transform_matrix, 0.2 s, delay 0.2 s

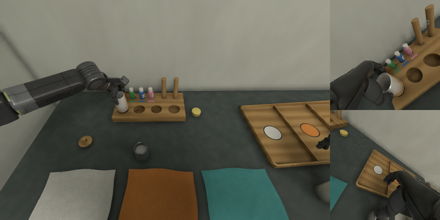R 301 -487 162, 0 0 -100, 100 -7 0, 79, tips 15 0 124, 24 94 126, 6 93 126, -10 40 66, -21 39 60. L 588 243 117, 2 0 -100, -100 4 -2, 47, tips 15 -14 124, 24 -77 125, 6 -77 125, -10 -43 56, -22 -42 51. Base. Head 3 46. Camera 87 3 593, 67 4 -74, 5 -100 0
right matrix: 0.073 0.997 0.000 0.301 0.997 -0.073 -0.001 -0.487 -0.001 0.000 -1.000 0.162; gripper: 0.079; thumb: 0.015 0.000 0.124; index: 0.024 0.094 0.126; middle: 0.006 0.093 0.126; ring: -0.010 0.040 0.066; little: -0.021 0.039 0.060
left matrix: -0.044 -0.999 0.018 0.588 -0.999 0.044 0.001 0.243 -0.002 -0.018 -1.000 0.117; gripper: 0.047; thumb: 0.015 -0.014 0.124; index: 0.024 -0.077 0.125; middle: 0.006 -0.077 0.125; ring: -0.010 -0.043 0.056; little: -0.022 -0.042 0.051
base: 0.000 0.000 0.000
head: 0.050 0.800

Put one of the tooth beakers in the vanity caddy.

right matrix: 0.094 0.996 0.001 0.253 0.996 -0.094 0.002 -0.541 0.002 0.001 -1.000 0.137; middle: 0.006 0.094 0.126
left matrix: -0.044 -0.999 0.018 0.587 -0.999 0.044 0.001 0.244 -0.002 -0.018 -1.000 0.113; gripper: 0.033; thumb: 0.017 -0.038 0.119; index: 0.023 -0.064 0.123; middle: 0.006 -0.066 0.123; ring: -0.010 -0.044 0.056; little: -0.021 -0.041 0.051
